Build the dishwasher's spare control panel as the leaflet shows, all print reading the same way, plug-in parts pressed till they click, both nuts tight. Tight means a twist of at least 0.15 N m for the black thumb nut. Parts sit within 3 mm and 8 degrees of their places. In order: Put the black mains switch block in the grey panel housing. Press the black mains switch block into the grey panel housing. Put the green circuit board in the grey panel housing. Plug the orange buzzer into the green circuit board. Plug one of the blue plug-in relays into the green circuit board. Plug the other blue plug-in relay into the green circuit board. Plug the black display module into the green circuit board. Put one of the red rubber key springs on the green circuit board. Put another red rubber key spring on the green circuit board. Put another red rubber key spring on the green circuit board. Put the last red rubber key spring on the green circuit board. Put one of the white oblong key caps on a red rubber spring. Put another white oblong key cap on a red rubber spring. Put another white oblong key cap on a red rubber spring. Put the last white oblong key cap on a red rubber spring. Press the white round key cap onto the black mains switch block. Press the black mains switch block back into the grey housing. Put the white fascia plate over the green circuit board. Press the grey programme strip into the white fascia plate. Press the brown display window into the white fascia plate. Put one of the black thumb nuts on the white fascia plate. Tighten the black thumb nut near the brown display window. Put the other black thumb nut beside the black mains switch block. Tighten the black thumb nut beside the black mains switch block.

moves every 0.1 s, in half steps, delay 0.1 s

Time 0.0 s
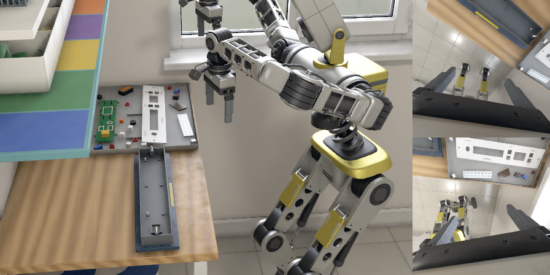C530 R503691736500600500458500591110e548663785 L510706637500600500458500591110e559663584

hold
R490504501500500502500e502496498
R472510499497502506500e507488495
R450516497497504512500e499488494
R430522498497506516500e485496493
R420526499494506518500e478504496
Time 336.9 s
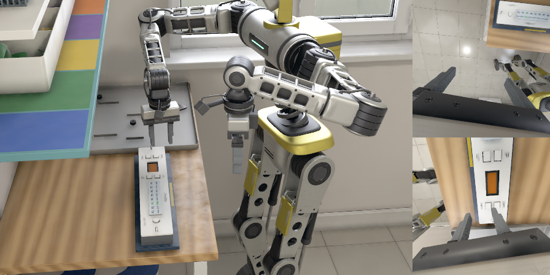C530 R466745661500600500404500472044e457672730 L519691552500600500503500600110e588659545

R506500591500492500500
R508502591502492500504
R510506593502490500500
R507508595500490500500
R505508595500490500497
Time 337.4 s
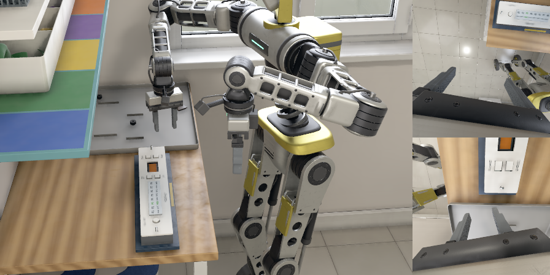C530 R468746686500600500407500464048e465670755 L519691552500600500503500600110e588659545

R506506593500490500500
R506504593502490500500
R508502591502490500500
R508504591500490500500
R506506593500490498500
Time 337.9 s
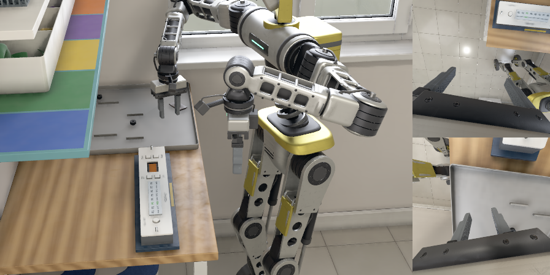C530 R470747714500600500411500454045e489668782 L519691552500600500503500600110e588659545

R506506593502490498500
R506508593502490500500e594496545
R508510593500490500500e595498537
R508512591500490500504e588494528 Le502496500
R508516591500490500500
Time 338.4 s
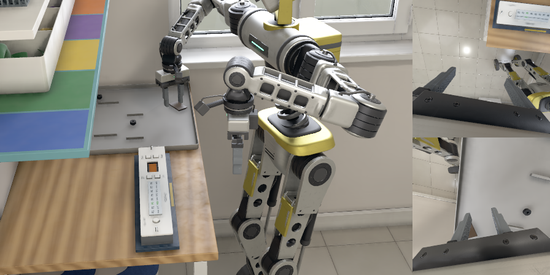C530 R472749737501600500415500447045e509667792 L519692552500600500503500600110e587660545

R506522591502490500500
R506530589502490500497
R507538579500492500500
R503542551500496500500e510502503
R500538520
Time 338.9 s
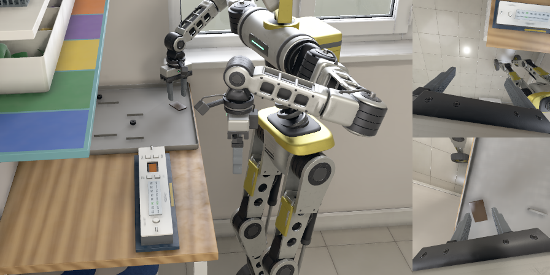C530 R474756760501600500420500440046e524663795 L519691552500600500503500600110e588659545

R498524502
hold
hold
hold
hold
R498504498
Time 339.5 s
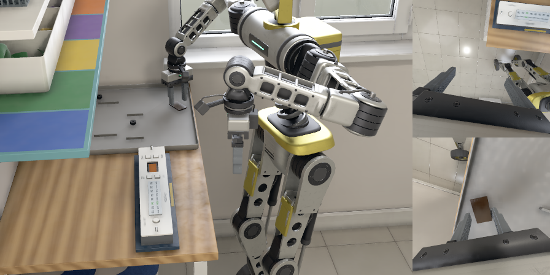C530 R474762763500600500420500440046e523664795 L519691552500600500503500600110e588659545

R498508498
R500512498
R500516498
R500514498500500502500
R500512498
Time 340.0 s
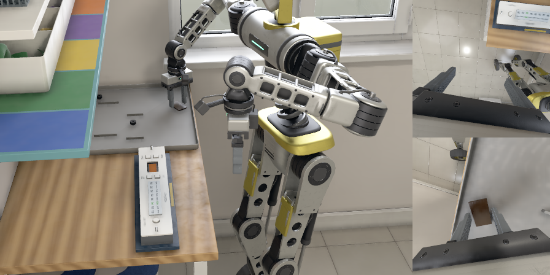C530 R473765762500600500420500440046e520665794 L519691552500600500503500600110e588659545

hold
hold
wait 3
R500500502
R502502504
R502502504
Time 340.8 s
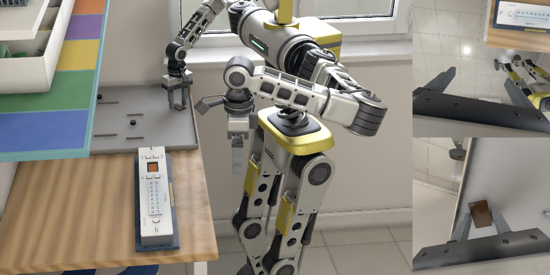C530 R473766762500600500420500439046e519665794 L519691552500600500503500600110e588659545

hold
hold
R500500500500500500460
R500500500500500500460
R500500500500500500461
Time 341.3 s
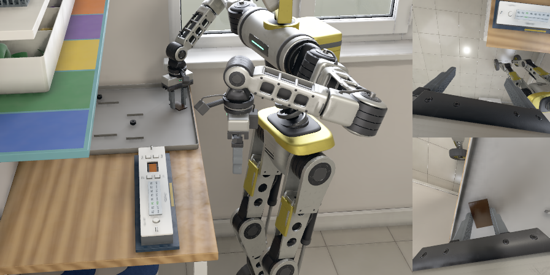C530 R474766763500600500420500440039e519665794 L519691552500600500503500600110e588659545

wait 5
R498488498
R499474494
R496464478500504498500
R494460459500506498500
R491458449500508500500
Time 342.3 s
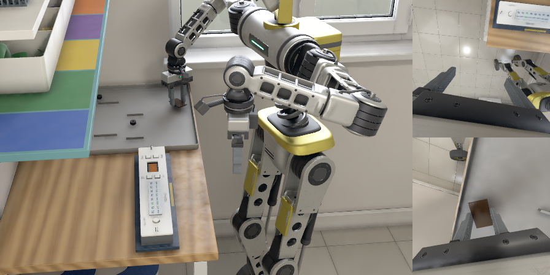C530 R473761760500600500420500440039e521664794 L520691552500600500503500600110e588659545

R489460447500508500500
R489466443500510500500e474512496
R491476441500510500500
R492488437500510500500
R490496435500510500500
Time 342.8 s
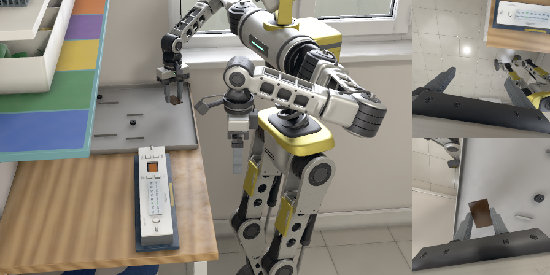C530 R471752746500600500415500447039e515666793 L519691552500600500503500600110e588659545

R488496435500510500500
R490494435498510500500
R492496435498510500500
R492496435500510500500
R492496435500510500500e433500462
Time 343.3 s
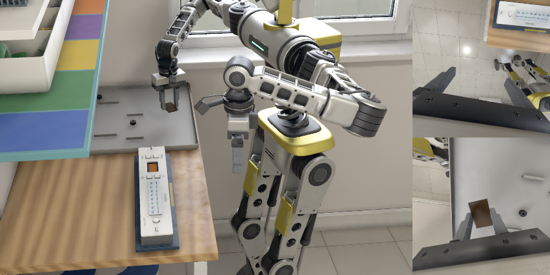C530 R468750726500600500410500457039e495668786 L519691552500600500503500600110e588659545

R492494435500510500500e436498458
R490494433500510500500e436500452
R490494431500510500500e438502448
R490494431498510500500
R490496433498510500500
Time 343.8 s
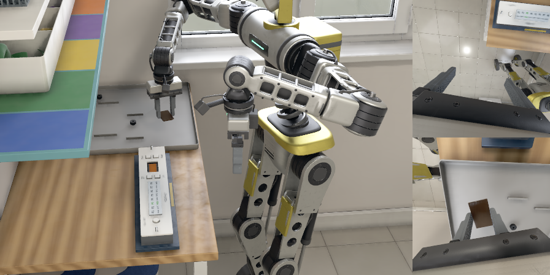C530 R465749710500600501406500465039e480668775 L519691552500600500503500600110e588659545

R492496435500510500500
R492496437500510500500
R490494437500510500500
R490494435498510500500
R492496435498510500500e468498437
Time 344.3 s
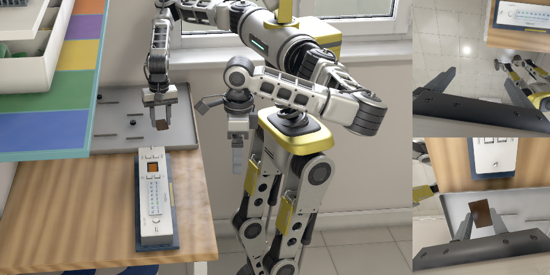C530 R463748692500600500403500474039e468670760 L519691552500600500503500600110e588658545

R492500435500508500500
R492502433500506502500
R492504433500506500500
R494502435500506500500
R496504435500506500500
